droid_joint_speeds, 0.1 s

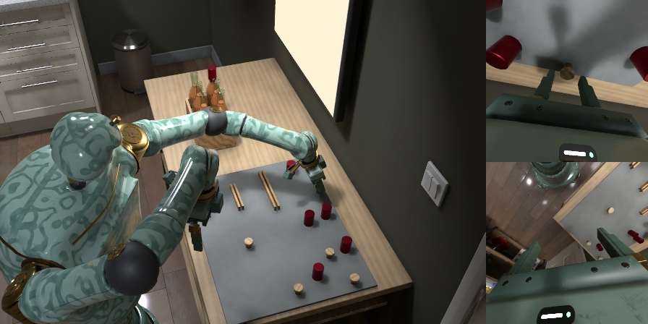R joints 135 5 -96 98 158 -101 119, 346 45 1180, 0 0 -100, 0 100 0, 110. L joints 68 58 -70 61 88 -74 57, 580 546 875, 29 17 -94, -50 86 0, 46. Torso joints 334. Base. Camera 632 -703 2161, -18 70 -69, 97 23 -1

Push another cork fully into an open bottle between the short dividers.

[0.00, 0.00, 0.00, 0.00, 0.00, 0.00, 0.00, 0.00, -0.02, -0.06, 0.00, -0.10, -0.03, 0.06, -0.05, 0.58, 0.000, 0.000, 0.000, 0.00]
